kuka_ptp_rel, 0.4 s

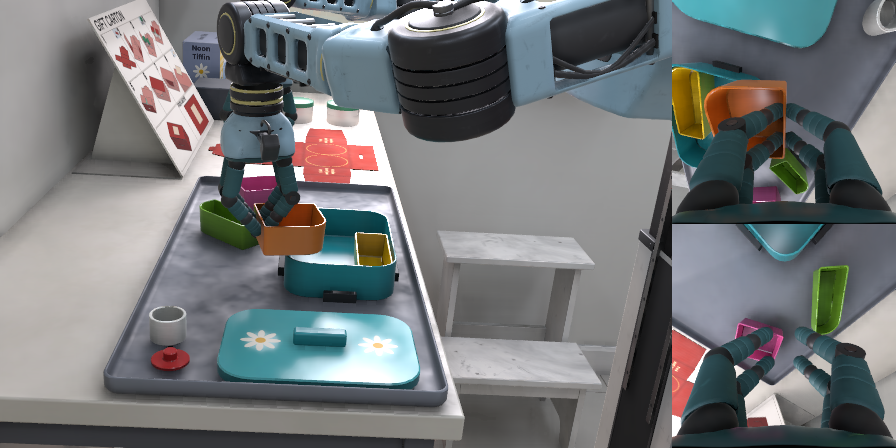R joints 64 43 -67 96 72 -94 5, 504 -189 127, 3 3 -100, 73 69 4, 22, tips 19 -19 130, 19 19 131, -19 19 131, -19 -19 131. L joints 70 20 -81 82 -106 90 73, 487 48 93, -5 -1 -100, 97 22 -5, 0, tips 19 7 130, 19 -6 131, -19 -6 131, -19 7 131. Torso joints 783. Base. Camera 447 908 422, -6 -93 -36, -100 4 6

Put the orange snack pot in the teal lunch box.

L: PTP_REL {A1 0.64, A2 -0.42, A3 -1.54, A4 2.21, A5 0.54, A6 0.08, A7 -12.74}
